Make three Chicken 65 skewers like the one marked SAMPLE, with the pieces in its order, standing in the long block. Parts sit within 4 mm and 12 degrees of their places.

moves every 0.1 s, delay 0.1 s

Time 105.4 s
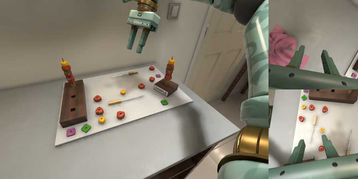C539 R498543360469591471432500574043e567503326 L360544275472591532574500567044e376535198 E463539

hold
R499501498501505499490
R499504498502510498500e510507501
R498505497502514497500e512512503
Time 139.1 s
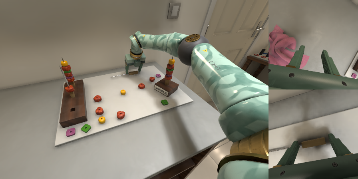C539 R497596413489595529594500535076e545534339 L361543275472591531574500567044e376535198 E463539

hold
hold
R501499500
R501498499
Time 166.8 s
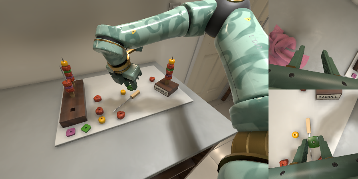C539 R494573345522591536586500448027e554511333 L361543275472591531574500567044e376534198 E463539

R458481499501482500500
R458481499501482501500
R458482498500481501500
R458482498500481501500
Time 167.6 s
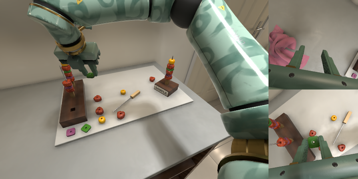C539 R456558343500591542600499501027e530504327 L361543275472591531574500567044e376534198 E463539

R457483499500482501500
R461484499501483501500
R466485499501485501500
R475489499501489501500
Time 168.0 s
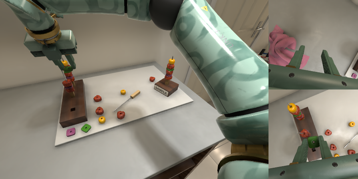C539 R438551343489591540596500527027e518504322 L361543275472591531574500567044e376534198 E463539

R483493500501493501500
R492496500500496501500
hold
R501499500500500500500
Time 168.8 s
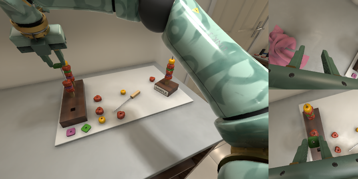C539 R431548343484591539593500537027e512505319 L361543275472591531574500567044e376534198 E463539

R494502513
R496503510
R498504505
R500506501
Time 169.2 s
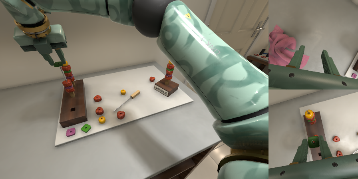C539 R429550348485591539593500537027e509507318 L361543275472591531574500567044e376534198 E463539

R501508500
R501511500
R500519500
R500527500
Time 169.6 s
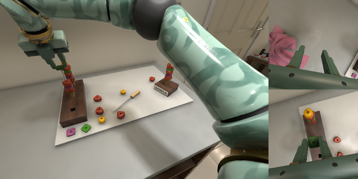C539 R429554348484591539593500537027e509509319 L361543275472591532574500567044e376534198 E463539

R500529500
R501527499
R501519499
R501509499500500500516
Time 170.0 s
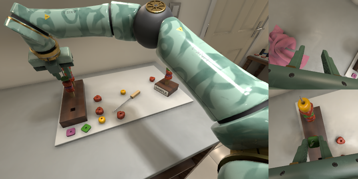C539 R429567348485591539593500536027e510514323 L361543275472591531574500567044e376534198 E463539

R500503499
hold
hold
hold
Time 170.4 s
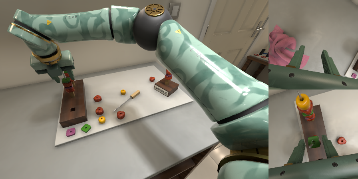C539 R429568348485591539593500536043e509516323 L361543275472591531574500567044e376534198 E463539

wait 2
R506491491500496500500
R514483484500491500500
R528482488500487500500
R540487497500485500500
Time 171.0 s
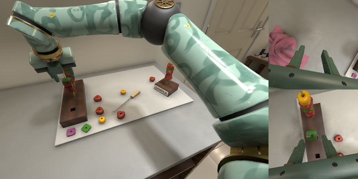C539 R433564344481591538589500545043e514513325 L361543275472591532574500567044e376534198 E463539

R545496509500485500500
R545504519500484500500
R544509524500484499500
R543510525500484499500
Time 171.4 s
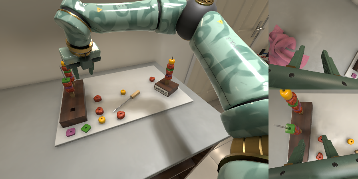C539 R452563349472590533576500565043e536512332 L361543275472591532574500567044e376534198 E463539

R543510524500484500500
R544510525500484500500
R543510525499485499500
R543510525500485499500
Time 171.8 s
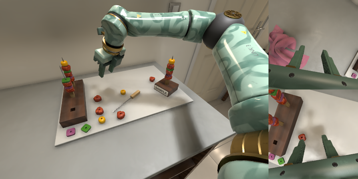C539 R470568360465590525558500581043e558520336 L361543275472591532574500567044e376534198 E463539

R543510525500484500500
R543510524500484500500e533513494
R543510524500484500500e528511493
R543511525500484500500e524510493
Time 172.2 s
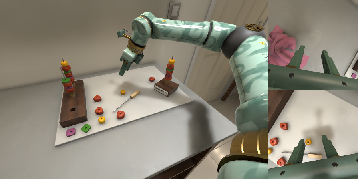C539 R488573371460590516537500593043e575527334 L360544275472591532574500567044e376535198 E463539

R543511525500484499500
R542510524501484499500
R543510524501484500500
R543511524501484500500
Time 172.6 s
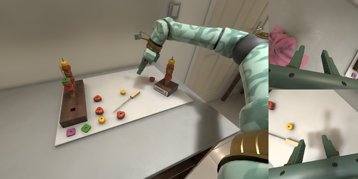C539 R507577382458591505513500599043e584531331 L360544275472591532574500567044e376535198 E463539

R538513521500486499500
R532515518500487499500
R521515512501490499500
R512514507501493500500
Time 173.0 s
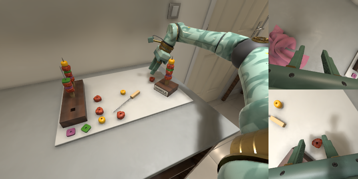C539 R523584391457590497493500600043e584534331 L360544275472591532574500567044e376535198 E463539

R505508502
hold
hold
hold
hold
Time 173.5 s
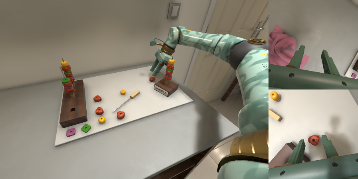C539 R525587392458590495488500599043e583535332 L360544275472591531574500567044e376535198 E463539

R500506499
R499512499
R499516498
R499518498
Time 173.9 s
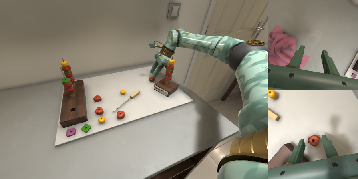C539 R524590392458590495488500599043e583536332 L360544275472591531574500567044e376535198 E463539

R499516499
R500513499
R500508499
R500504500
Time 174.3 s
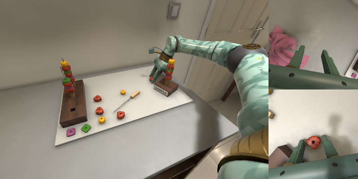C539 R524597391458590495488500599043e583539332 L360544275472591531574500567044e376535198 E463539

R500501500
hold
R501500499500500499481
hold
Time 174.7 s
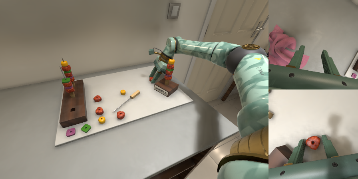C539 R524598392458590495488500599043e583539332 L360544275472591531574500567044e376535198 E463539

hold
R500499500
R500498500
R498492499500502500492
R496483497500504500500
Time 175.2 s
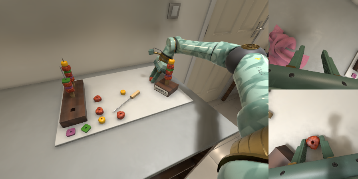C539 R524598392458591495488500599032e583539332 L360544275472591531574500567044e376535198 E463539

R488475493500507501500
R479470488500510501500
R471468484500511500500e502487498
R465469481500512500500e497486500
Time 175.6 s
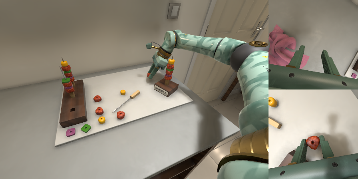C539 R518588389458591500499500600032e585536331 L360544275472591531574500567044e376535198 E463539

R461471479499513500500e492486502
R459473478500513500500
R459476477500513500500
R458478477500514501500
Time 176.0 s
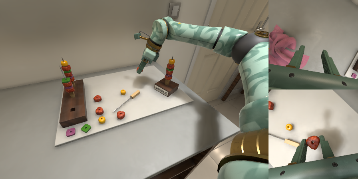C539 R502575380459591508518500598032e582530331 L361543275472591531574500567044e376534198 E463539

R458479477500514501500
R458480477499513500500
R457481477499513500500
R457482477500513501500
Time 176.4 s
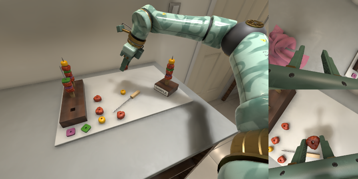C539 R484566370461591516538500592032e571524334 L361543275472591531574500567044e376534198 E463539

R457482476500513501500e464479500
R457481475500513501500
R457482476500513500500
R457484476500514500500
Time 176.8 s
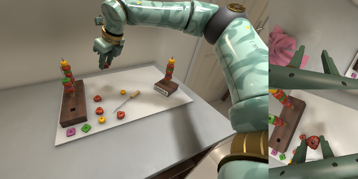C539 R465559360465591523556500583032e555515334 L360543275472591531574500567044e376535198 E463539

R457484476500513500500
R458484476501513501500
R462486478501512501500
R465487480500510500500
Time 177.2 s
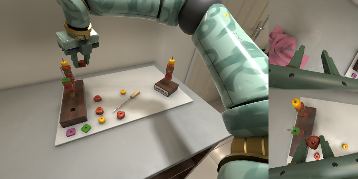C539 R446552350471591530572500570032e534508330 L361544275472591531574500567044e376535198 E463539

R473490485500508500500
R483494490500505501500
R493496495500502501500
R499498498
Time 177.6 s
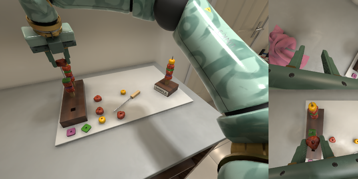C539 R434548343475591534580500560032e520505323 L361544275472591531574500567044e376535198 E463539

hold
hold
R495500507
R489501513
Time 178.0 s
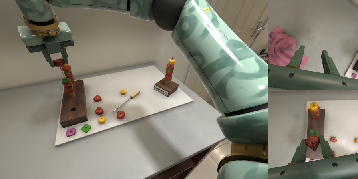C539 R433548343474591534580500560032e519505323 L361544275472591531574500567044e376535198 E463539

R489503512
R493503509501501500500
R497504504
R499505501
